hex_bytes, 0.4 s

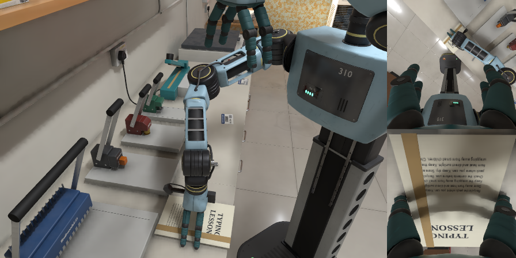R 7 688 544, 0 100 0, 20 0 98, 112, tips 19 -84 122, 19 85 121, -19 85 121, -19 -84 122. L 82 177 542, 0 100 0, -54 0 84, 112, tips 19 66 131, 19 -66 131, -19 -66 131, -19 66 131. Camera 690, 0 56 83, 100 0 0

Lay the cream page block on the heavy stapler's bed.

7B080A8107F08044C70008008008008008197E58008417C38007D87DA800800800800800800000800800800800800800800800800800800800
